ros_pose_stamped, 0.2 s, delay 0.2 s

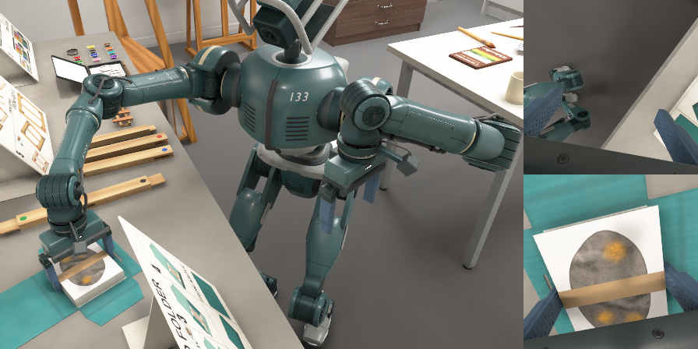R 604 -211 17, 0 0 -100, 95 -32 0, 110. L 409 279 217, 0 0 -100, 94 -35 0, 110. Base. Camera 1035 414 761, -72 -35 -60, -44 90 0
right_pose: {position: {x: 0.6044, y: -0.2110, z: 0.0169}, orientation: {x: 0.814, y: 0.581, z: 0.000, w: 0.002}}
right_gripper: {position: 0.1100}
left_pose: {position: {x: 0.4089, y: 0.2785, z: 0.2171}, orientation: {x: -0.823, y: -0.569, z: -0.002, w: 0.001}}
left_gripper: {position: 0.1100}
base: {forward: 0.0000, left: 0.0000, turn_left: 0.000}

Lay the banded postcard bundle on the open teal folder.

right_pose: {position: {x: 0.6045, y: -0.2111, z: 0.0088}, orientation: {x: 0.814, y: 0.581, z: 0.000, w: 0.002}}
left_pose: {position: {x: 0.4065, y: 0.2597, z: 0.2063}, orientation: {x: -0.823, y: -0.569, z: -0.002, w: 0.001}}
left_gripper: {position: 0.1040}
base: {forward: -0.0002, left: 0.0001, turn_left: 0.000}
